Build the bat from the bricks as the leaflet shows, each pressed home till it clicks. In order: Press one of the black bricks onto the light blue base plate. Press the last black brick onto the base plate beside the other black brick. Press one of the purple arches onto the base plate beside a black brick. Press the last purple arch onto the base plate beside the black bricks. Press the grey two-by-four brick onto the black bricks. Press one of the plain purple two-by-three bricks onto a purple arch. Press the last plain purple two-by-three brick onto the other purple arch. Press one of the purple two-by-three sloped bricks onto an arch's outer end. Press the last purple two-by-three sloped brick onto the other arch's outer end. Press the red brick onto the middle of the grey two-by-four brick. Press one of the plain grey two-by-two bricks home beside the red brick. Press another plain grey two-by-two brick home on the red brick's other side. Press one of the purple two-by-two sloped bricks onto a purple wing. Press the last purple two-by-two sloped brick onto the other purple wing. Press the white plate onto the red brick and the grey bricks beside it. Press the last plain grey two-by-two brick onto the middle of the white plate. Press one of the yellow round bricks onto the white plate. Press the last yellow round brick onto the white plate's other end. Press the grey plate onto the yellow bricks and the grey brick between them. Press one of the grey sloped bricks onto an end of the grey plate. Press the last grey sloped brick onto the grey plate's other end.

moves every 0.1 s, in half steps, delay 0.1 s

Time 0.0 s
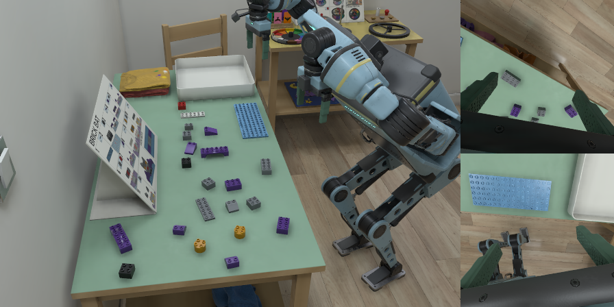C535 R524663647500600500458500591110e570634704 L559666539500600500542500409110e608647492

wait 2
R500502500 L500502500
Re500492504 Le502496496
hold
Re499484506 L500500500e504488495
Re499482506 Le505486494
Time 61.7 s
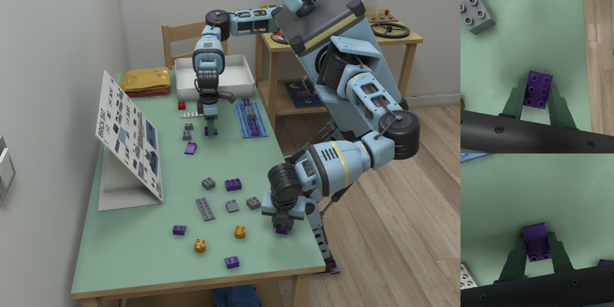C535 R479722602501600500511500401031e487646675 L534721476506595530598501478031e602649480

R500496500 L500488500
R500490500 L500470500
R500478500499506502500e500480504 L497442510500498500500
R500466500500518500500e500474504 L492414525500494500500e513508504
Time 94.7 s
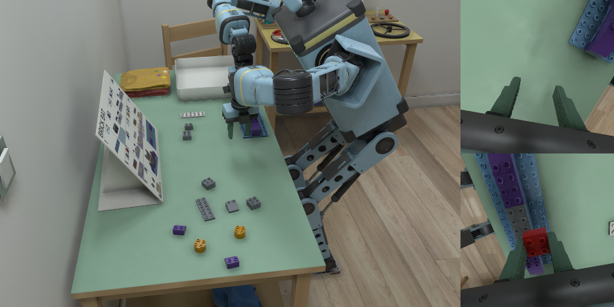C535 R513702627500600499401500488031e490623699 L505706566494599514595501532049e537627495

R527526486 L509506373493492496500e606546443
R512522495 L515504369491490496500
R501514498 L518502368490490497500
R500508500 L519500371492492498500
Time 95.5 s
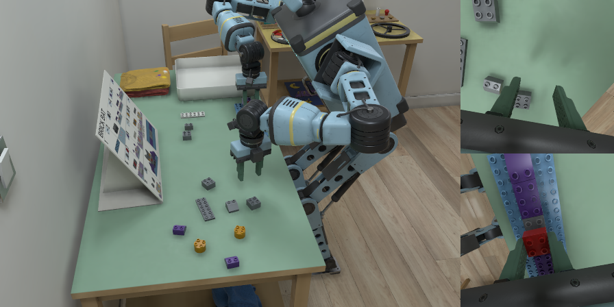C535 R518708625500600499401500488031e488627691 L512707511497600505590501543049e582643478

L510522434493492496500
L504526469495494497500
L500520491
L498508499
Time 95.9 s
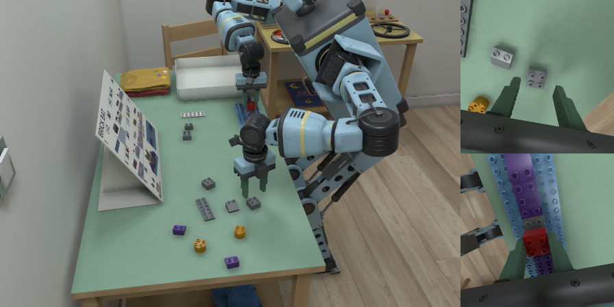C535 R518708625500600499401500488031e488626691 L514711500500600501588500548049e588645478

L498502499
hold
hold
R499502502 L500518500
R499504502 L500536500500498500500
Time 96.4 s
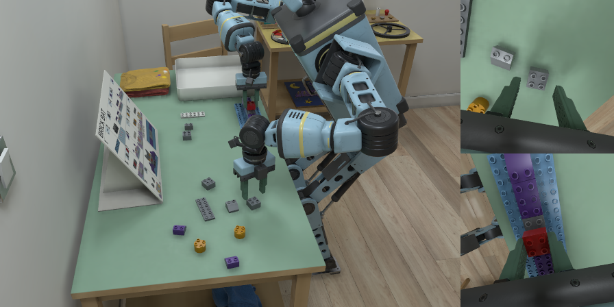C535 R518708625500600499401500488031e488626691 L514712499499600500588501548049e587645478

R500506500 L501540498
R500506500 L501532498
L500524500
R500502500 L499514502
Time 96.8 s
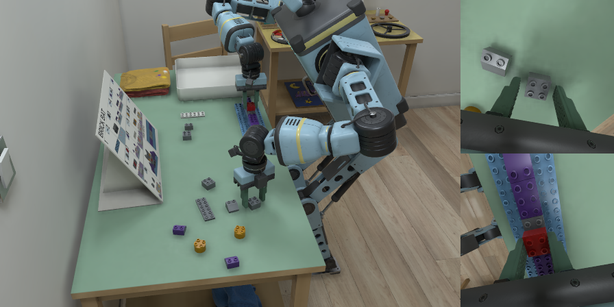C535 R518709625500600499401500488031e488627691 L514721499500600500587500549049e585645478

R500504500 L500508500
hold
hold
hold
R500508500 L500500500499500502460
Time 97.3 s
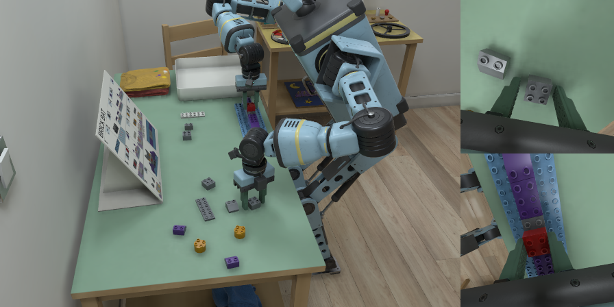C535 R518709625500600499401500488031e488628691 L514722499500600500587500549049e585645478

R500512500 L500500500499500502460
R500516500 L500500500500500500461
R500518500
R500520500
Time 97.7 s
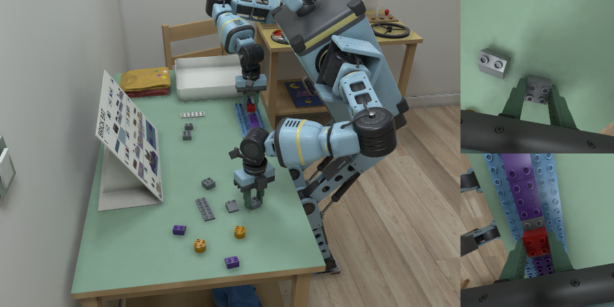C535 R518710625500600499401500488031e488628691 L514722499499600500587501549031e586646478

R500522500
R500514500
R500506500
R500504500
hold
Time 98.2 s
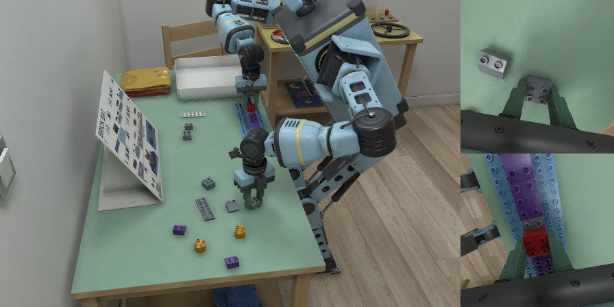C535 R518710625500600499401500488031e488628691 L514722499499600500587501549031e585646478

hold
R500504500500500500518
hold
hold
R500500500
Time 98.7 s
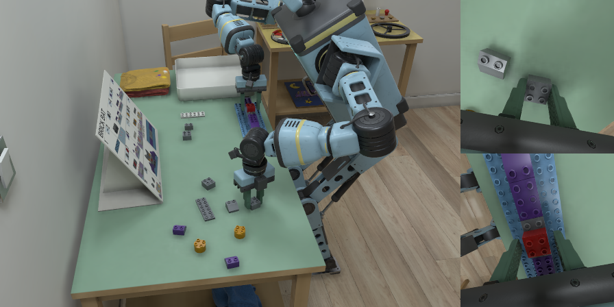C535 R517711625500600499401500488049e488629691 L514722499499600500587501549031e585646478

R500486500 L500490500
R498462499 L500470500
R491448496e508464511 L498440504500502500500
R480448490e508464511 L497410510500508500500
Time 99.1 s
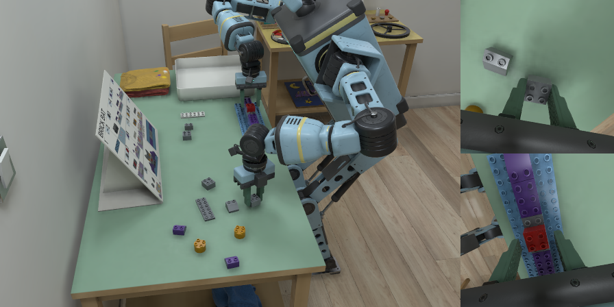C535 R517705625500600499401500488049e488627692 L514717499499600500587501549031e586646478

R454466475e504482502 L494412539500510500500
R416490457 L486446587501510498500
R392510447 L480480619499510497500
R387518445e493520483 L479496630499510497500e404462509
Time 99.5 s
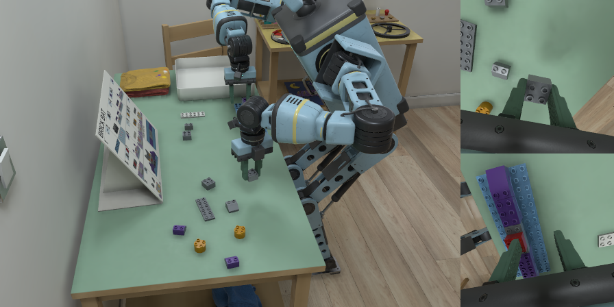C535 R504700618500600499401500489049e489623691 L512702512499600500591501542031e583643478

R388520443 L481500633502510501500e395456520
R389520441 L482500632502510501500e385462530
R389520441 L484498633502510501500e379468543
R390520444 L489494632502510501500e380468555
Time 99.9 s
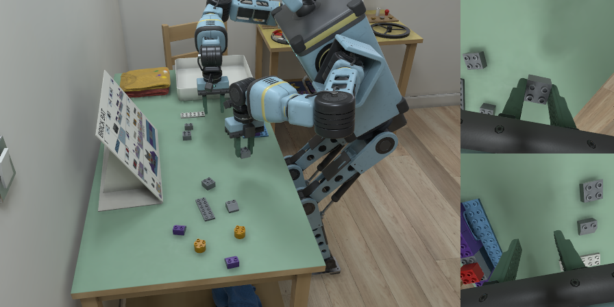C535 R480704606501600499401501488049e488629682 L508702540499600499594501535031e560635482

R400522449 L496490632502510501500e387464563
R416524457 L503486631503510499500e391466576
R439526470501498503500 L509482631503510499500
R468526484 L514476631502510501500
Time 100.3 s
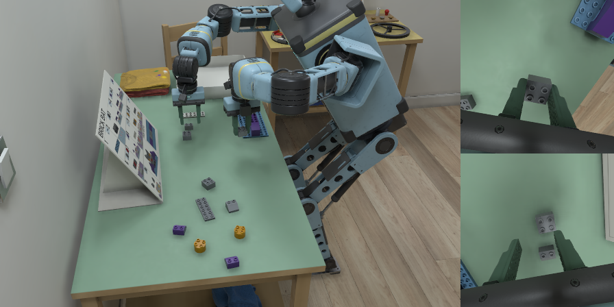C535 R460709596501600500401501488049e489638667 L507699569499600499596501528031e535627496

R488520492499500502500 L521472630502510501500
R496512498 L531470629503510499500e427466613
L534472626503510499500e438466621
L533474623500510500500e448470624
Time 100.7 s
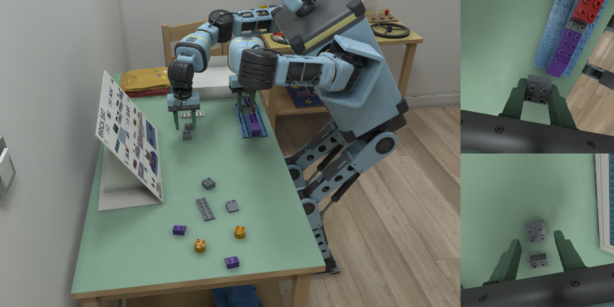C535 R457712594500600500401500488049e490642662 L514692600499600500598501520031e513619525

L529500601500510500500
L518542564502510501500
L508572529503508499500
L501570507503506499500
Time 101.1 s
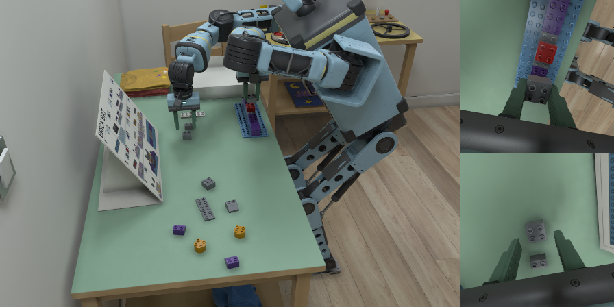C535 R457712594500600499401500488049e490642662 L518699615499600500599501513031e505622543

L500556500
L500536500
L500520500
hold
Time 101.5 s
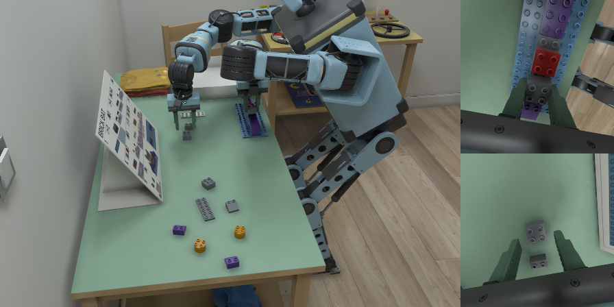C535 R457712594500600499401500488049e490642662 L518708616500600500599500512031e504628543

hold
hold
R502518501 L500502504
R503536499 L501504507
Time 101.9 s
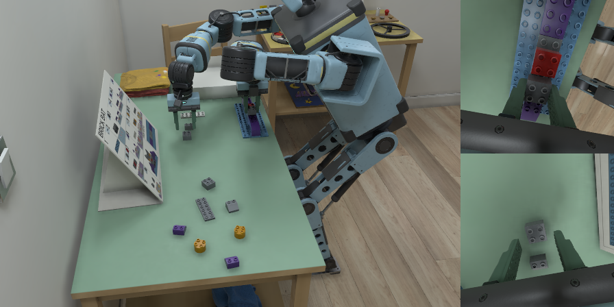C535 R457712594500600499401500488049e490642662 L518708615499600500599501512031e504628544

R503540499 L502506505
R500532500 L503506504
R499522502 L502506501
R500514500
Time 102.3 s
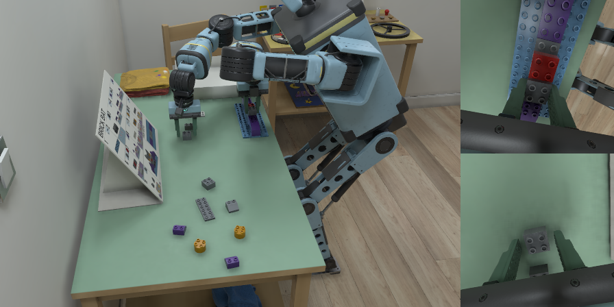C535 R458720594500600500401500488049e490646661 L518709617499600500599500511031e503629545

R500508500 L500502500
L500504500
hold
hold
R500500500500500500460 L501508498e501496507
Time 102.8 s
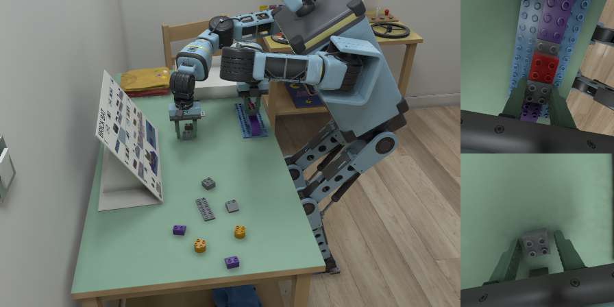C535 R458722594500600500401500488049e490648661 L518710617499600500599501511031e503629545

R500500500500500500460 L501514498e499502506
R500500500500500500460 L501518498
L501518498
R500502500 L501520498
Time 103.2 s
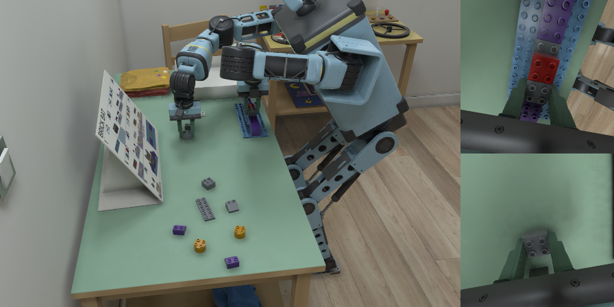C535 R458721594500600500401500488031e490647661 L518710617499600500599501511031e503629546

hold
L501512498
L501504498
L501502498
hold
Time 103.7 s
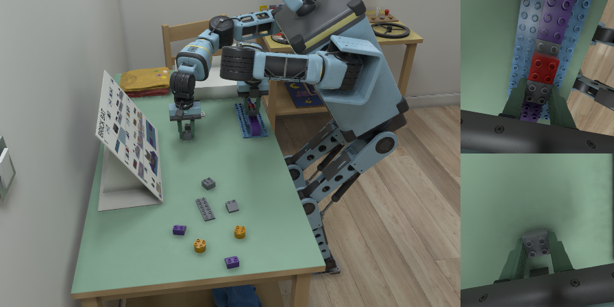C535 R458722594500600500401500488031e490647661 L518710617499600500599501511031e503629546

hold
L500502500500500500518
hold
hold
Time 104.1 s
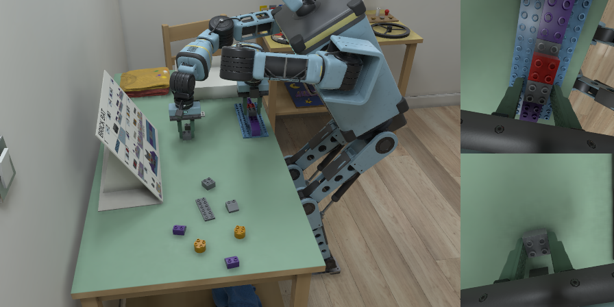C535 R458721594500600500401500488031e490647661 L518711617499600500599501511047e503629545

hold
L500486500
L502462501
L501442498
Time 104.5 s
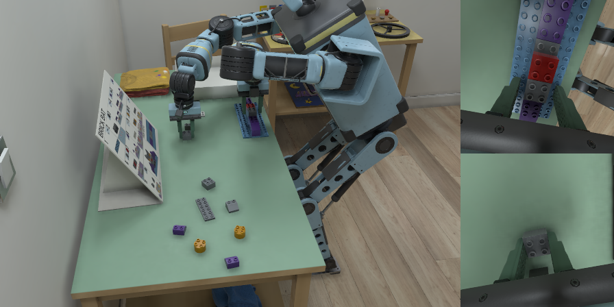C535 R458722594500600500401500488031e490647661 L518709617499600500599501511049e503629545

L501432498
R500490500 L494442472498498499500
R500472500 L480466428e531478419
R510446507e493462519 L469492391500496500500e546494384
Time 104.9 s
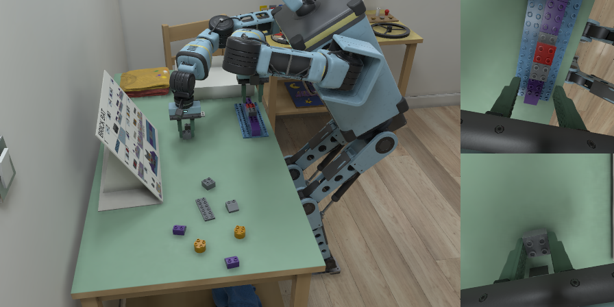C535 R458720594500600499401500488031e490647661 L518696612499600500599501512049e506621541

R529424519e490440539 L466512379e554514377
R552424534 L471520381500498500500e561524385
R576452553 L478522387498498499500e567522395
R592474563 L479516387498496499500e575524401
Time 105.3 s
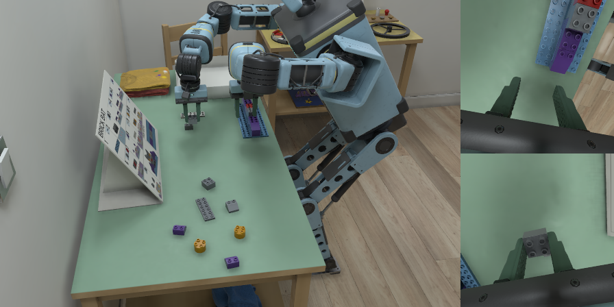C535 R466706600499600499401499488031e488636670 L511698587499600500599501514049e518623515

R603480568 L480510381e588520407
R610478572 L480510372500498500500e599526411
R611478574 L484508370500498500500e606530420
R609478573 L485506368497496501500e605524436
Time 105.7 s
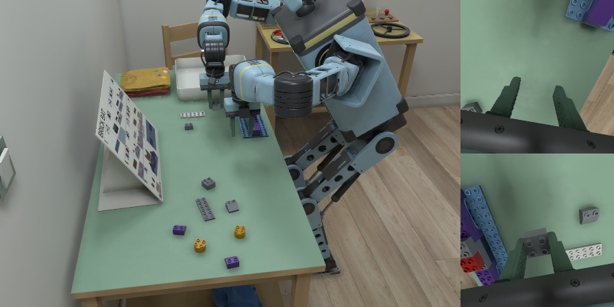C535 R488700614499600499401499488031e488627687 L507700560499600501599500516049e537628494

R609482573 L486508369e602530447
R603484568 L486502370500496500500e595526462
R588504557 L487502367
R566526543 L487502367497498501500
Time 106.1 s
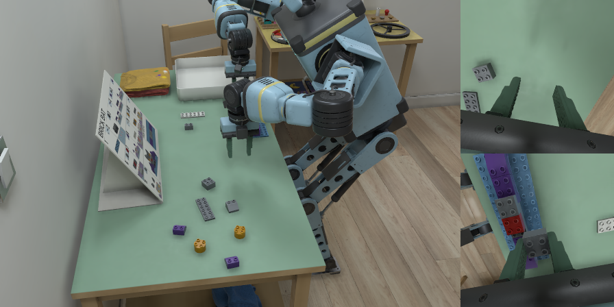C535 R510697629499600499401499488031e491621700 L504702532499600501598500519049e559634482

R536544522 L486500369497498501500
R513550509 L487500371498496499500
R504538502 L486500369
R502522501 L486500369497496501500
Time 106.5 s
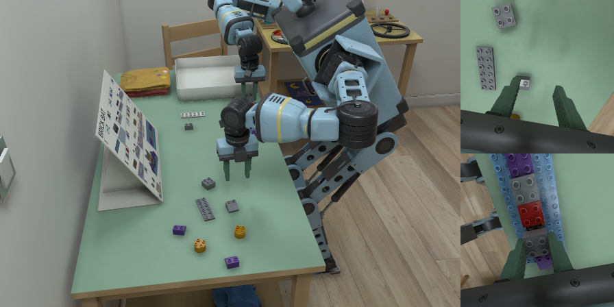C535 R517706634500600500401500488031e490625702 L502702504500600501598500521049e574640479

R500510500 L488500370
L486498370e497496501
L486498370498498499500e486490502
L487498371498496499500e474490503
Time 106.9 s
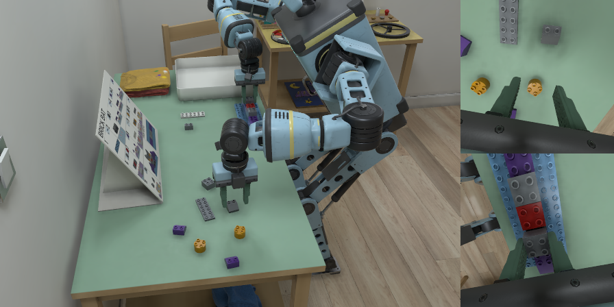C535 R517708634500600499401500488031e489627701 L500702475499600500598501522049e577641478

L488500370e461492507
L487508380499496502500e451492509
L489530412e452500508
L491548446497498501500e461504507
